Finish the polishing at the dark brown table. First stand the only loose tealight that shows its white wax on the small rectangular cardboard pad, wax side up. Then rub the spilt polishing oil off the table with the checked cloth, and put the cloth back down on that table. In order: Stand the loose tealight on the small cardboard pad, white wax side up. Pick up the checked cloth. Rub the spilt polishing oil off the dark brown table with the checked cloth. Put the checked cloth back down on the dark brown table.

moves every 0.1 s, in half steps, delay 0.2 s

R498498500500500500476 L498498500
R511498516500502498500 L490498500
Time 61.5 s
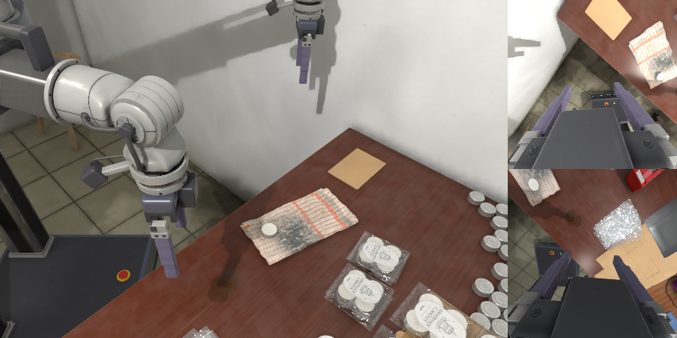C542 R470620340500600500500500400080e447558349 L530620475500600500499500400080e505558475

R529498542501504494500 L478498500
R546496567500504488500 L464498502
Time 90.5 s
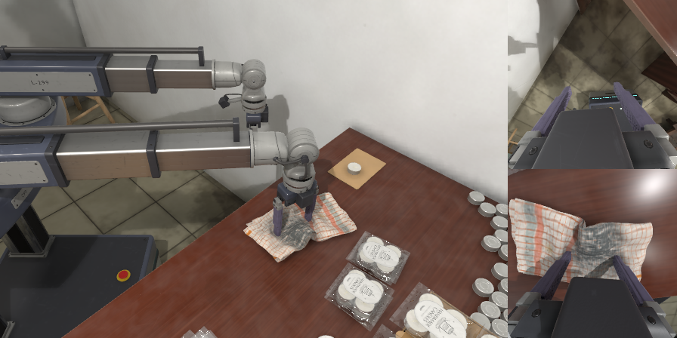C542 R524684402500600500413500450079e499621400 L500684475500600500499500400080e475621475

R498494500 L500494500
R498482500e500484500 L500482500e500484500
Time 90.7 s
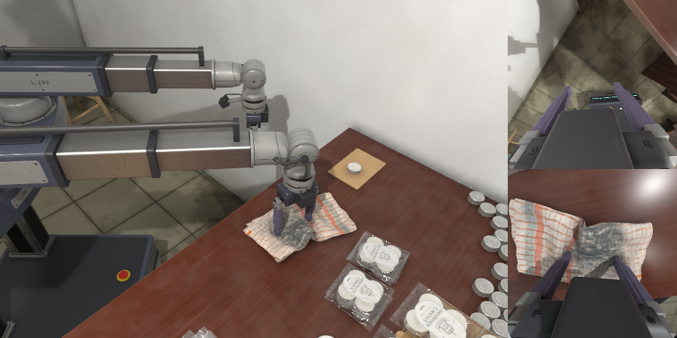C542 R524684402500600500413500450079e499621400 L500684475500600500499500400080e475621475

R498466500e500468500 L498466500e500468500
R500448500e500458500 L498448500e498458500
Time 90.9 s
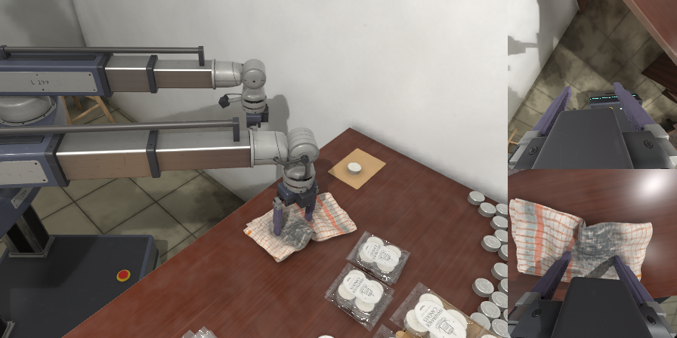C542 R524683402500600500413500450080e498620400 L500683475500600500499500400080e475620475

R500438500e500452500 L498438500e500452500
R500436500e500452500 L500436500e500452500
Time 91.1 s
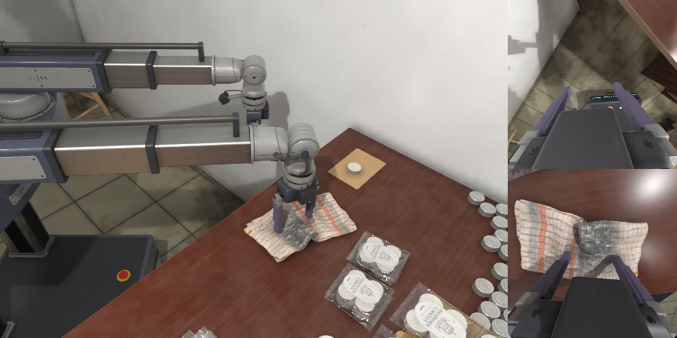C542 R524678402500600500413500450080e498615400 L500678475500600500500500400080e475615475

R498438500e500452500 L500438500e500452500
R498436500e500452500 L498436500e500452500
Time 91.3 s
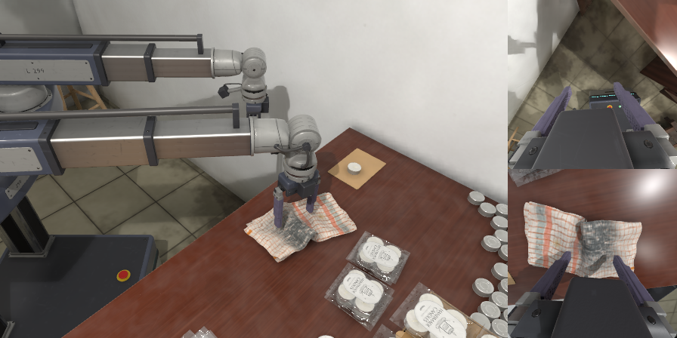C542 R524673402500600500413500450080e499610400 L500673475500600500500500400080e475610475

R498442500e500454500 L498442500e498454500
R500454500e500456500 L498454500e500456500
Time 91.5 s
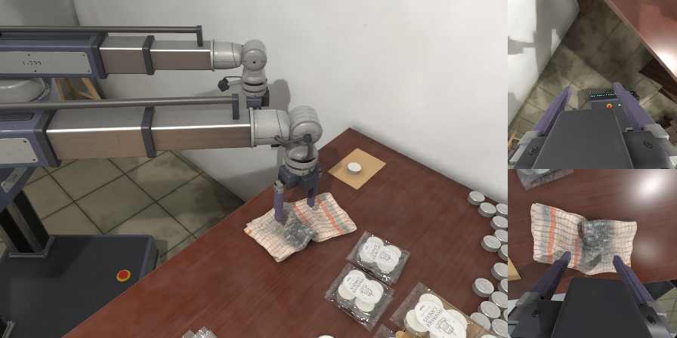C542 R524668402500600500413500450080e498605400 L500668475500600500500500400080e475605475

R500472500e500474500 L500472500e500474500
hold
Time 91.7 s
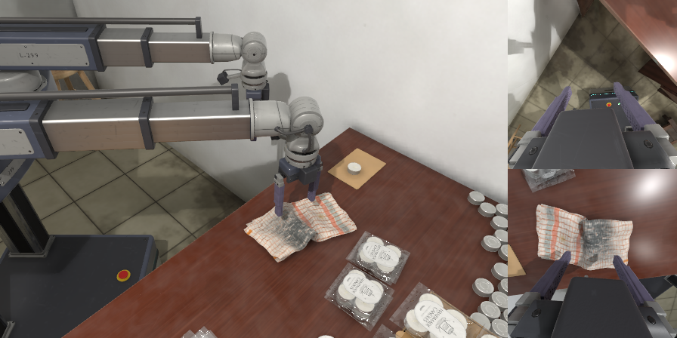C542 R524663402500600500413500450080e498601400 L500663475500600500500500400080e475601475

hold
hold
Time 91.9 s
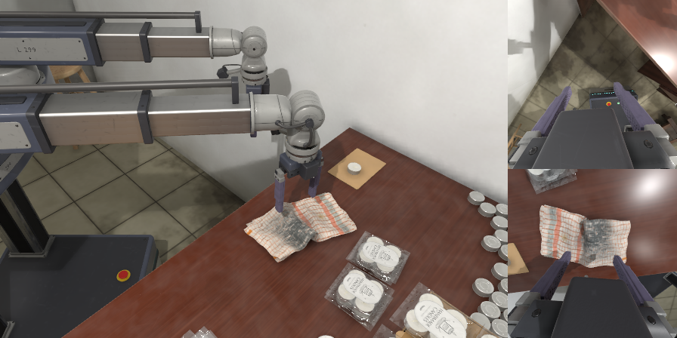C542 R524662402500600500413500450080e499599400 L500662475500600500500500400080e475599475

hold
hold
